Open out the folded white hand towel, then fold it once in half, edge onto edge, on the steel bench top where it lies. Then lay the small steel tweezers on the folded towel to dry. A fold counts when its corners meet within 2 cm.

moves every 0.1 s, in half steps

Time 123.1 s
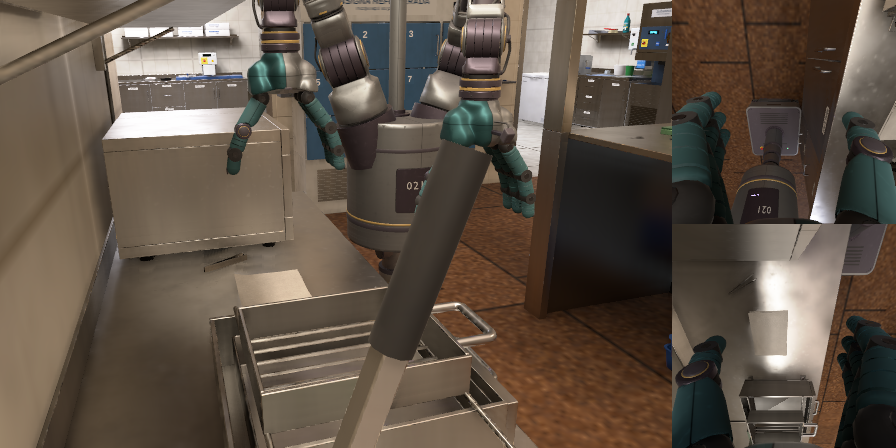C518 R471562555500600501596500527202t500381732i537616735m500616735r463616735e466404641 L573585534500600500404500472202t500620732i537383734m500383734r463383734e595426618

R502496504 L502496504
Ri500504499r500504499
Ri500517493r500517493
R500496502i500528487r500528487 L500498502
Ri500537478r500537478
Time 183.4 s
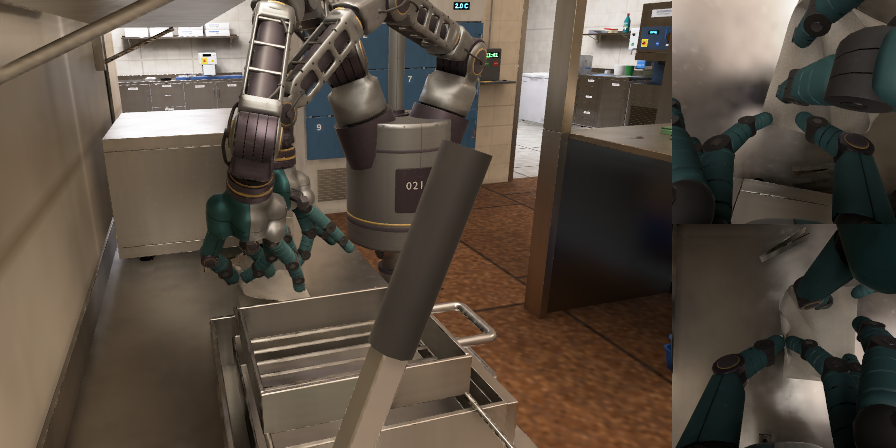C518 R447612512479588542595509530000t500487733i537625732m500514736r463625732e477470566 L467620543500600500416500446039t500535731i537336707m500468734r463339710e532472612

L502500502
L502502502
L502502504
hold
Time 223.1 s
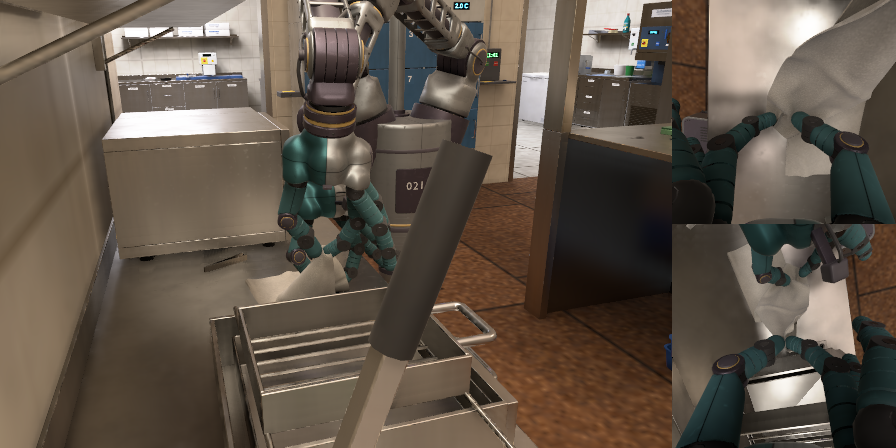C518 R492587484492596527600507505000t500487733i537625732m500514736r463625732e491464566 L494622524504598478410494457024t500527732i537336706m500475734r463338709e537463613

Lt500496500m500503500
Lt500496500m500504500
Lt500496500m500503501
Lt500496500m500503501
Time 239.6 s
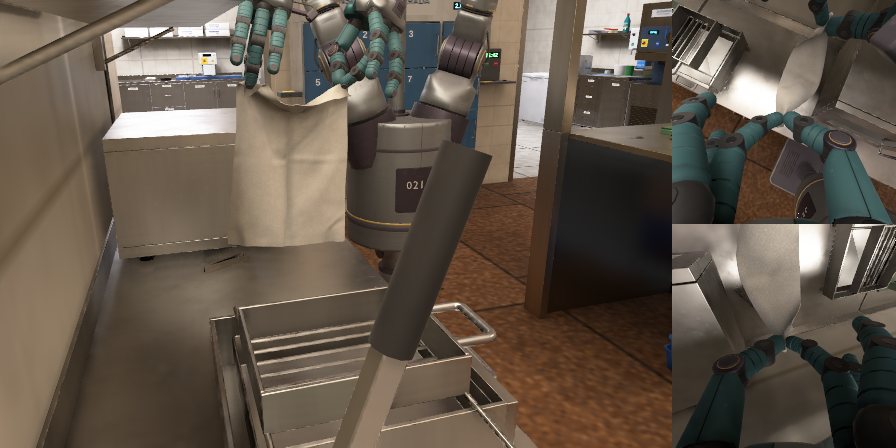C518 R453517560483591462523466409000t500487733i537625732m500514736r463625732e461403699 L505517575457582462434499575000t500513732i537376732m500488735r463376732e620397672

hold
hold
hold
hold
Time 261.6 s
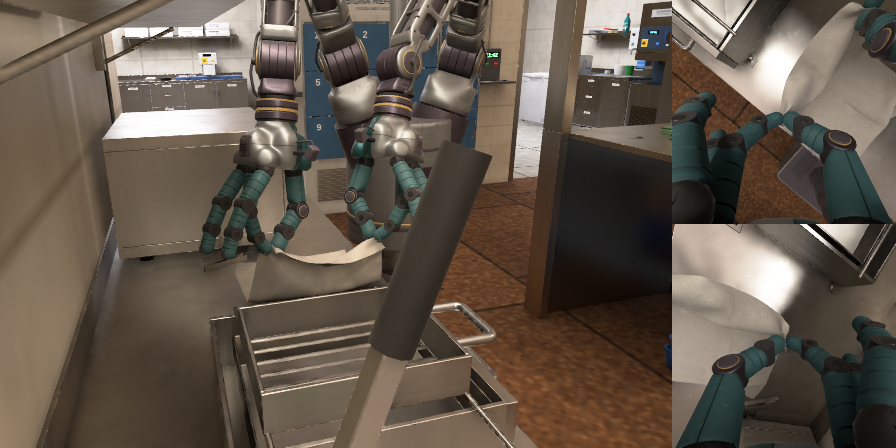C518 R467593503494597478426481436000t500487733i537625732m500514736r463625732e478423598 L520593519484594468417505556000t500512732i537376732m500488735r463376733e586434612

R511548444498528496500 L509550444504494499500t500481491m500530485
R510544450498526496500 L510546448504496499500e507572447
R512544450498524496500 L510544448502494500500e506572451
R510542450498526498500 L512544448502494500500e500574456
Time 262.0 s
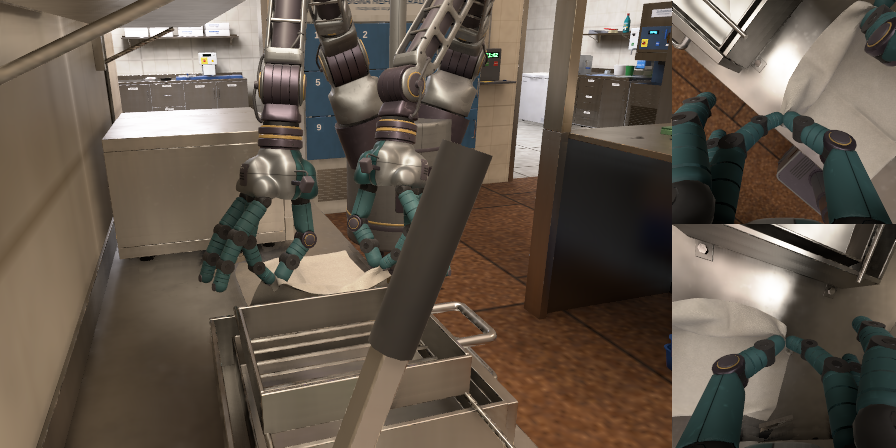C518 R469604491493598481414485451000t500487733i537625732m500514736r463625732e484435585 L522604507487595472415504552000t500512732i537376732m500488735r463376733e588448601

R510544450498526498500 L510544448504494499500
R510542452496526499500 L510542452504494499500
R511538456498524498500 L509540457502494500500
R510534465498518498500 L506536465500496500500
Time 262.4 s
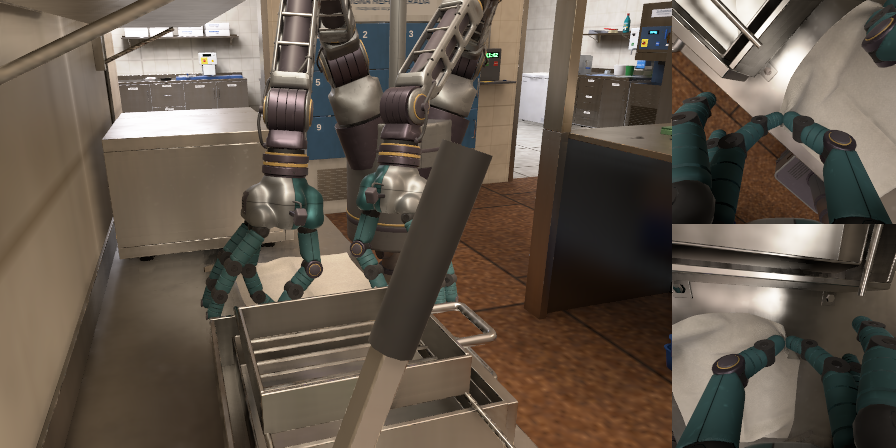C518 R471614480491598483406487469000t500487733i537625732m500514736r463625732e490447575 L524614497489597477413502549000t500512732i537376732m500488735r463376733e587463593

R506530471498512498500 L508532469500498498500
R505528475496510499500 L507530475500498498500
R505524477498510500500 L505528477500498500500
R504514487498506500500 L504516487t500483492m500527487
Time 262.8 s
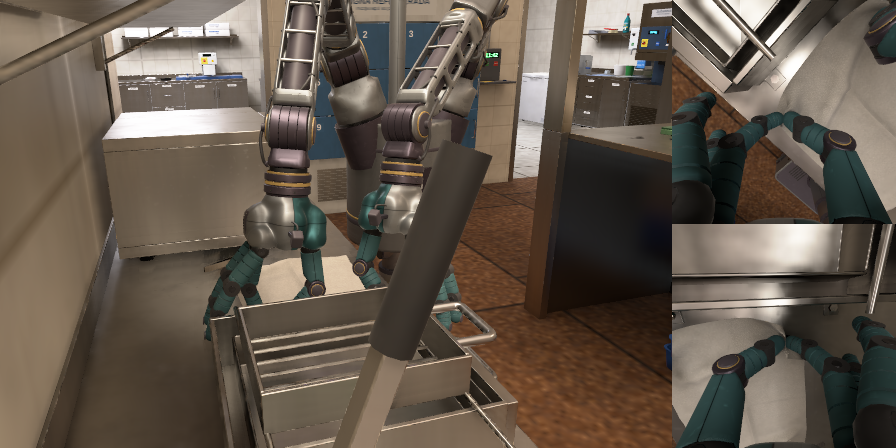C518 R472621475491598485404488476000t500487733i537625732m500514736r463625732e493456569 L525621491490597479412501548000t500512732i537376732m500488735r463376733e586474589

R504502498 Lt500487494i500502500m500520491r500502500
L501494504t500490496i500502501m500516493
R501492506 Lt500491496i500501500m500515494r500501500
Li500499500r500499500
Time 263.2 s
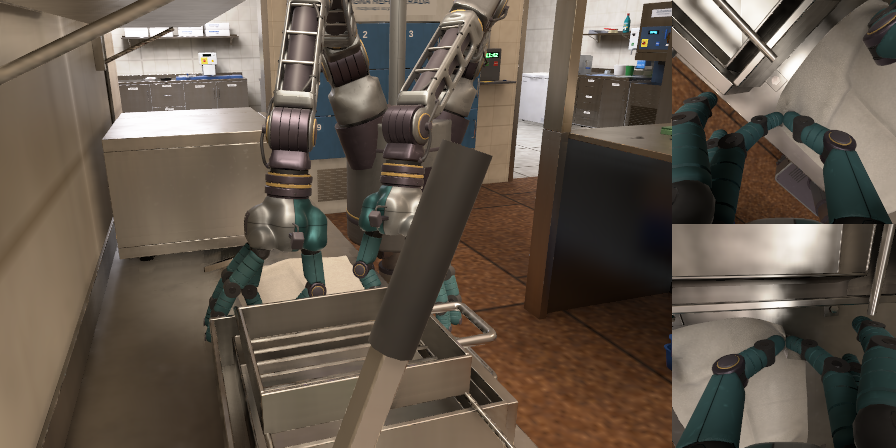C518 R472621475491598484404487476000t500487733i537625732m500514736r463625732e493456569 L525621491490597478412502548000t500513732i537378733m500487735r463378733e586475589

Lr500498500
hold
R501496504
L501494506
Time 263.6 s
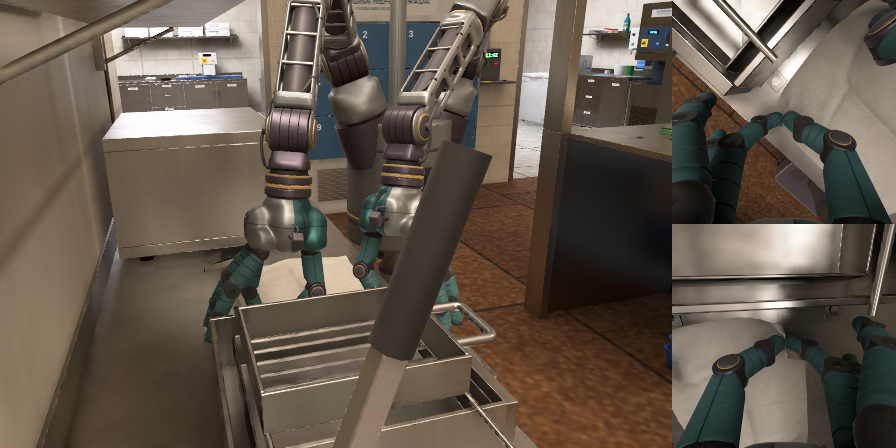C518 R472621475491598484404487476000t500487733i537625732m500514736r463625732e493456569 L525621491490597478412502548000t500513732i537376733m500487735r463376733e585475589

hold
R500494502
L502496502
R500484514500494502500 L500484512
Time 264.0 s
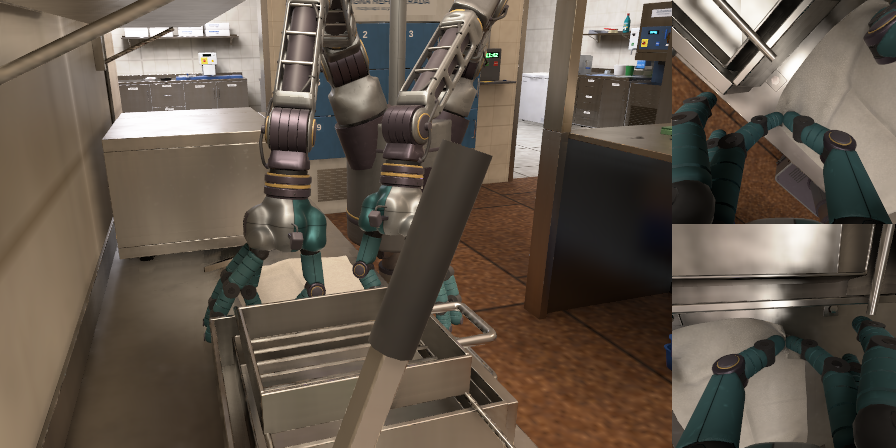C518 R472621475491598483404487476000t500487733i537625732m500514736r463625732e493456569 L525621491490597478412502548000t500513732i537376733m500487735r463376733e585474589

R496462535498484502500 L496462535496504501500
R493438555497476504500 L493438555492506503500t500490496i500499499m500517493
R491422572499470504500 L491424572490506503500t500488495m500519491r500500499e513410537
R491418576499466504500 L491420576490506503500t500486494m500522490e508408543
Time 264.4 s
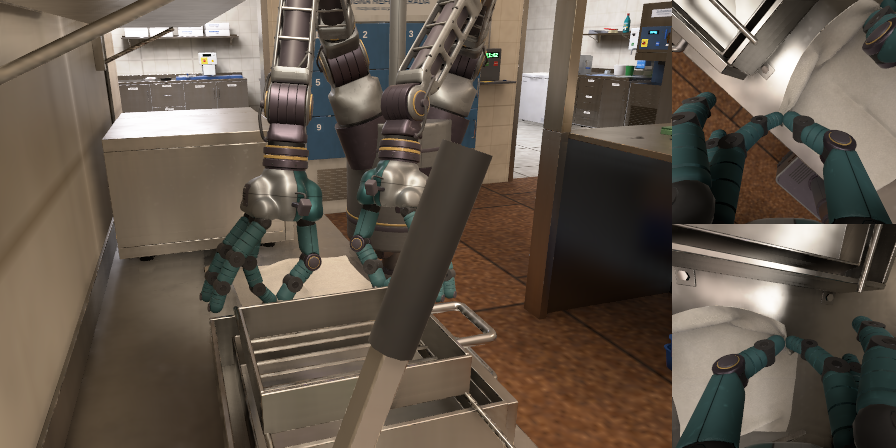C518 R470608486491597479411483458000t500487733i537625732m500514736r463625732e489443578 L523608503487595472414503551000t500513732i537376732m500488735r463377733e587458596

R487420574501464504500 L489422574492506503500t500484493m500525488e502412550
R487424574503466506500 L489424572492506503500t500483492m500527487r500499500e501420552
R487424572503468506500 L489424572494508501500t500481491m500530485e503426554
R487422572501468506500 L491424574494508501500e505430554
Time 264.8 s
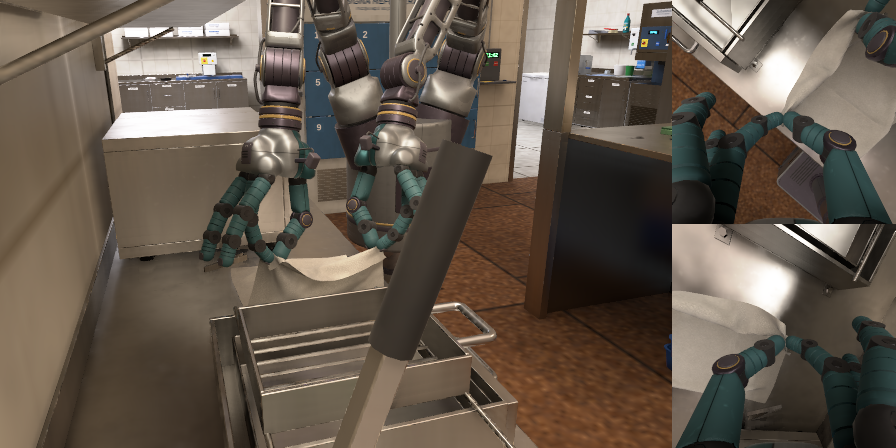C518 R467593501493596474426478437000t500487733i537625732m500514736r463625732e482425595 L520592518482592465417505555000t500512732i537376732m500488735r463375732e586437610

R485422574501466508500 L489424574496508501500e507434556
R486424576501466510500 L487424574496508501500e509440557
R485424574499466510500 L485424574494510501500
R485422574499466508500 L487424574494510503500
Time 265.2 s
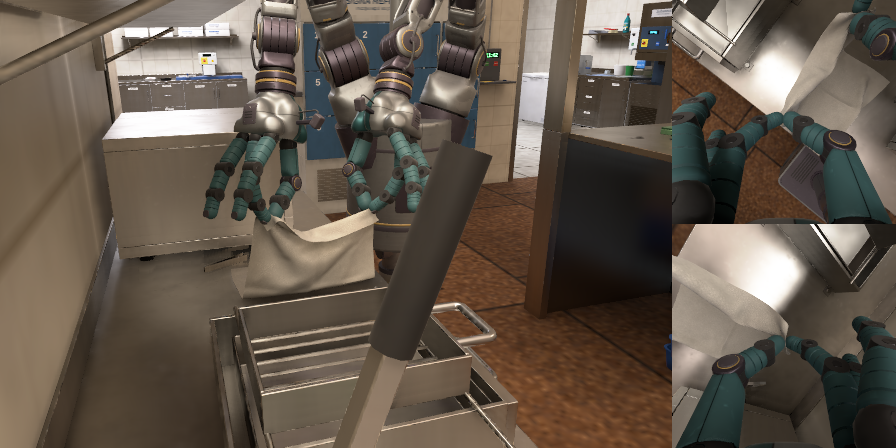C518 R464577517494595469446471421000t500487733i537625732m500514736r463625732e475412615 L517577533478589460420507560000t500512732i537376732m500488735r463375732e586420626

R486420576499468508500 L487424574494508503500
R484422577501468510500 L489424572496508501500
R483422575501468510500 L487424572496510501500
R483422573502470512500 L487424570496510502500
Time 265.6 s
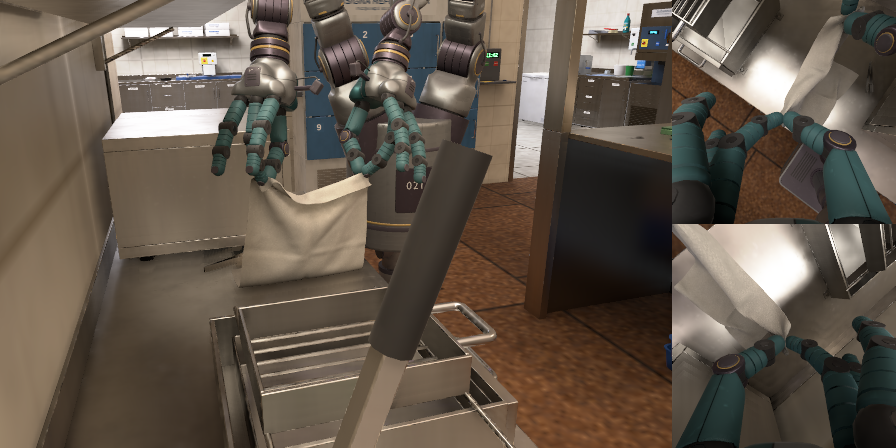C518 R461561532495594465470465411000t500487733i537625732m500514736r463625732e468403640 L515561548473586457424508564000t500512732i537376732m500488735r463376732e589408643

R485422570502476514500 L487426568499508504500
R487424570502480514500 L487426568501508504500
R487424568504480514500 L486426566501508506500
R485424569504480516500 L486426564501508506500e571482537
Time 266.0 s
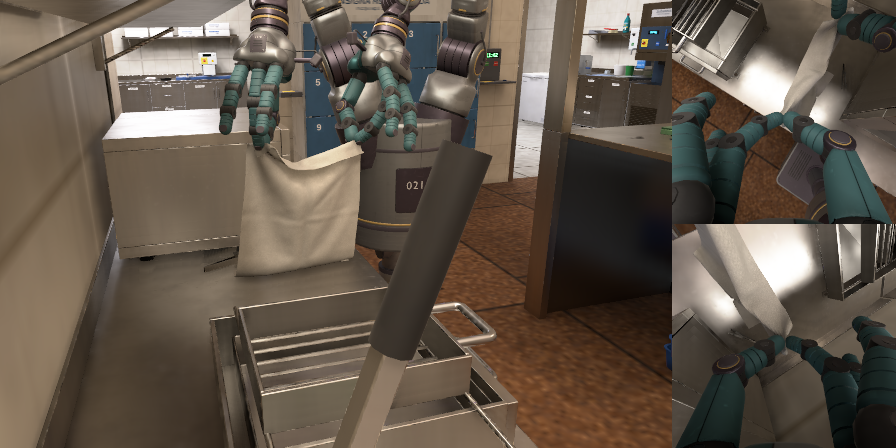C518 R458546546492592463489462408000t500487733i537625732m500514736r463625732e463400666 L511546562468584457427507568000t500512732i537376732m500488735r463376732e598400658

R483424569504480516500 L486426564501510506500
R483426569504480516500 L486428562501510506500
R484430567502478516500 L486434562501510506500
R487442556502482514500 L487444554501508506500
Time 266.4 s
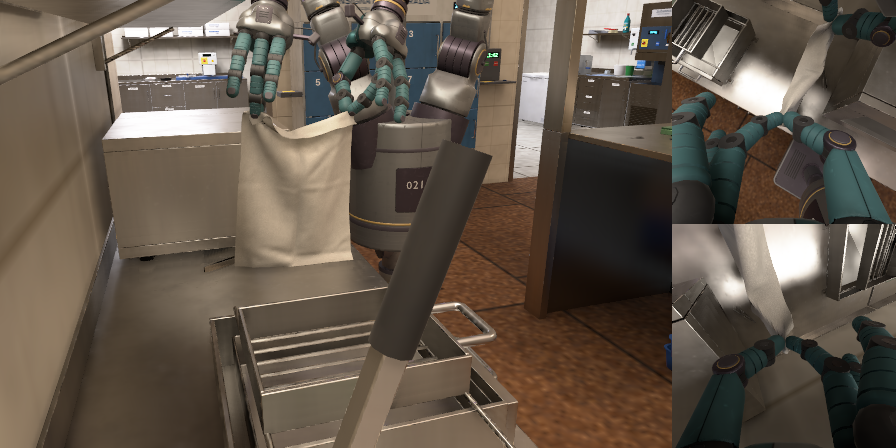C518 R455531560488591460509461408000t500487733i537625732m500514736r463625732e460402692 L508531576462582457431505572000t500512732i537376732m500488735r463376732e611396669

R487458544503492510500 L489460544
R490470534505496505500 L490472532502504502500
R492476531504496503500 L490478530
R490478535502496504500 L490480534502504502500
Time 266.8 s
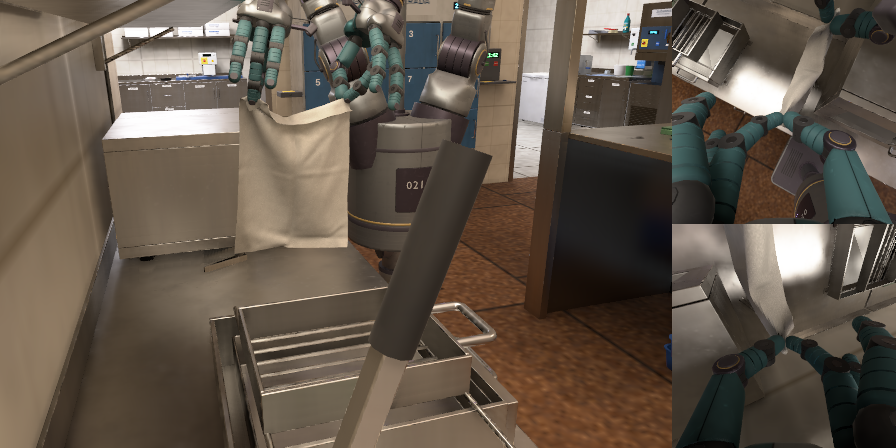C518 R453526567486591460515462409000t500487733i537625732m500514736r463625732e459405704 L506526583460582459432504573000t500512732i537376732m500488735r463376732e616395676

R491478539503496506500 L491480539502504502500
R494482533 L494482533
R498490518 Lt500483492i500501501m500527487r500501500
R501496504502500502500 Lt500481491m500529485
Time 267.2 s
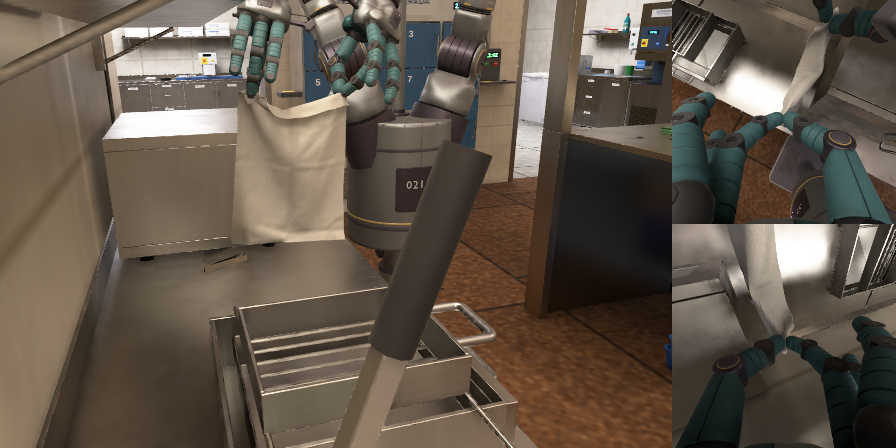C518 R452523573485590460517463409000t500487733i537625732m500514736r463625732e458408712 L505523588459582459433503574000t500512732i537376732m500488735r463376732e618394679

Lt500483492m500527487
Lt500488495i500502501m500519492r500501501
L503496506t500491496m500515494
Li500501500
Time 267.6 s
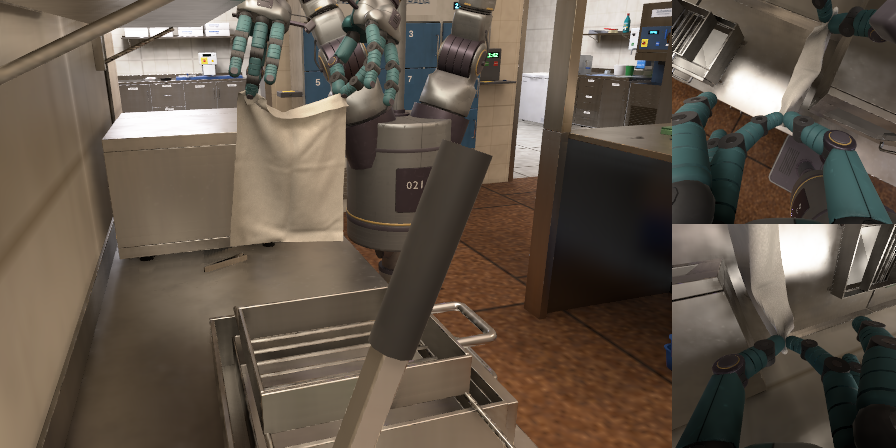C518 R451523572484591461518464408000t500487733i537625732m500514736r463625732e458407711 L505524588459582460433503574000t500513732i537377733m500487735r463377733e618395679

R503494508 L503496508i500500499r500500499
R503494508 L503496508i500499499r500499499
R503496506
hold
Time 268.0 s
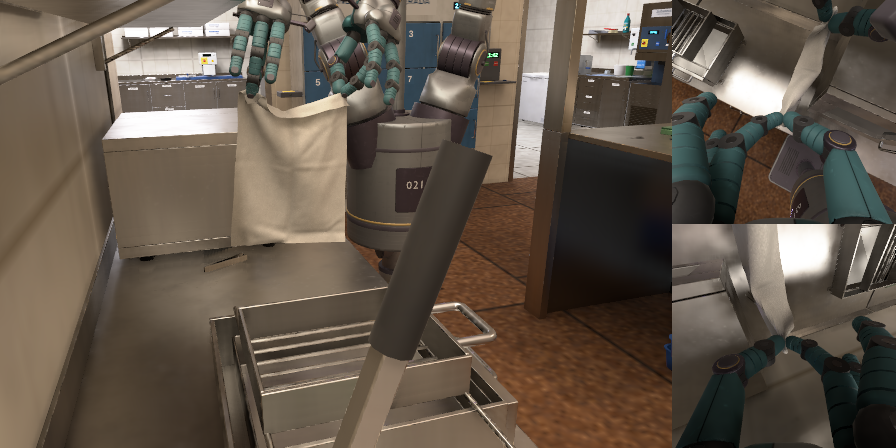C518 R452523573484591461518464408000t500487733i537625732m500514736r463625732e458407712 L505523588459582460433503574000t500513732i537377732m500487735r463377732e618394680

Li500499500
hold
hold
L502496504
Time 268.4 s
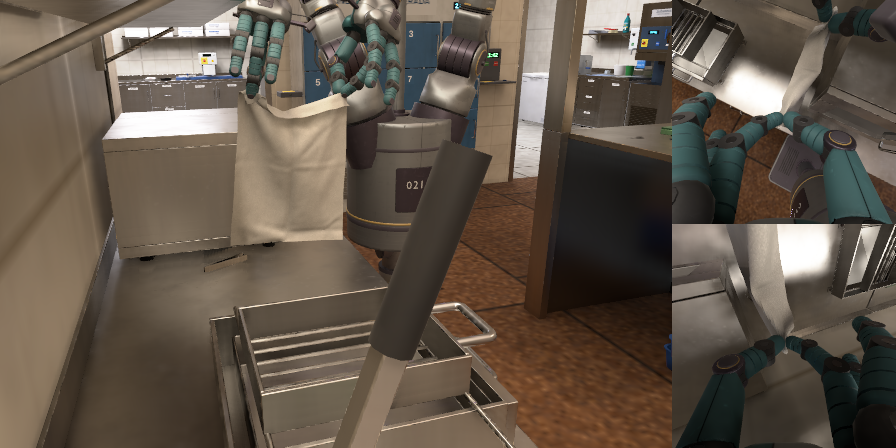C518 R452523573484591461518464408000t500487733i537625732m500514736r463625732e459407711 L505524588459582460433503574000t500513732i537376732m500487735r463377732e618394679

hold
hold
hold
hold
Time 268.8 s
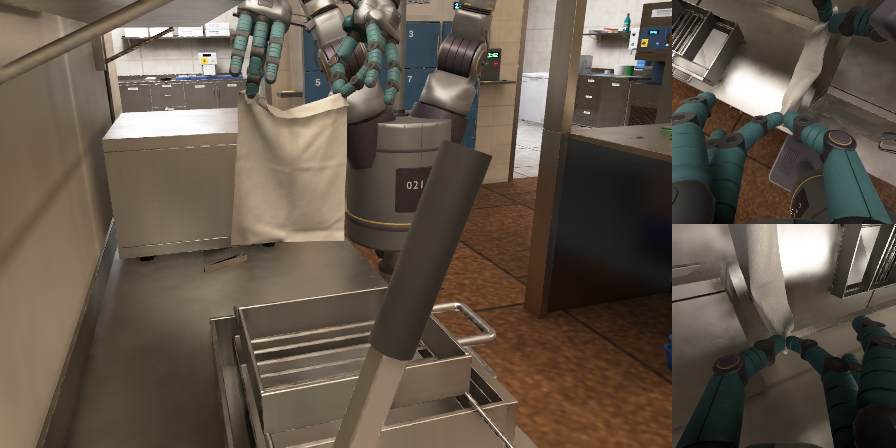C518 R452523573484591461518464408000t500487733i537625732m500514736r463625732e458407711 L505523588459582460433503574000t500513732i537376732m500487735r463377732e618394680

hold
hold
hold
hold
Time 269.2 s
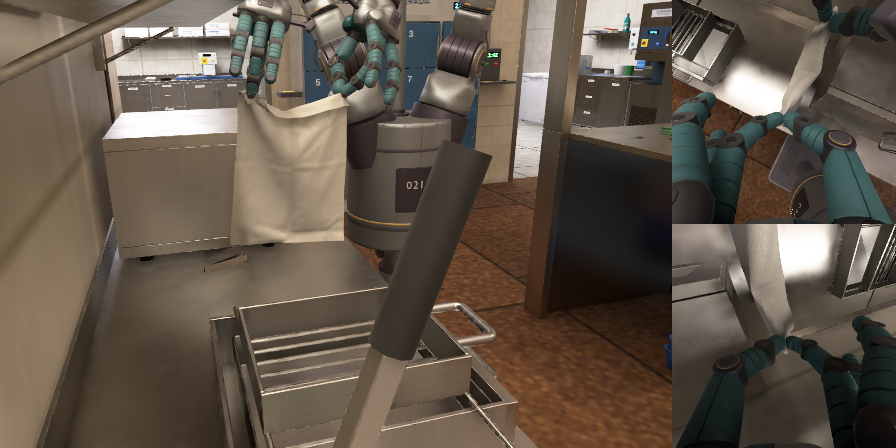C518 R452523573484591461518464408000t500487733i537625732m500514736r463625732e459407711 L505523588459582460433503574000t500513732i537376732m500487735r463377732e618394680

hold
hold
hold
hold
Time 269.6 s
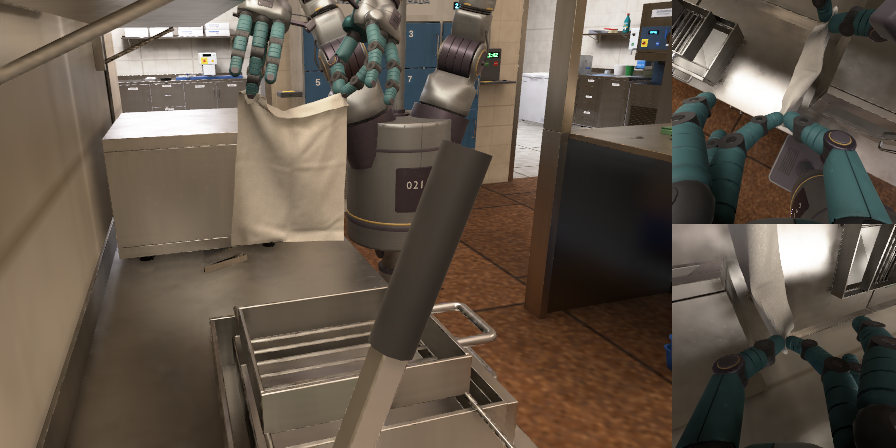C518 R452523573484591461518464408000t500487733i537625732m500514736r463625732e459407711 L505523588459582460433503574000t500513732i537376732m500487735r463377732e618394680

hold
hold
hold
hold
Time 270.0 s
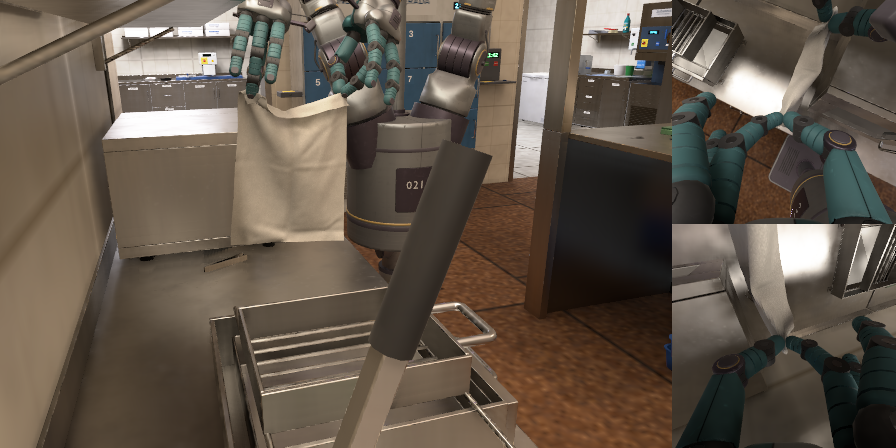C518 R452523573484591461518464408000t500487733i537625732m500514736r463625732e459407711 L505523588459582460433503574000t500513732i537376732m500487735r463377732e618394680

hold
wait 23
R506516485500502498500 L506516485
R512536466498506496500 L512536466
R515548448499508494500 L514548448500498498500t500490496m500516493
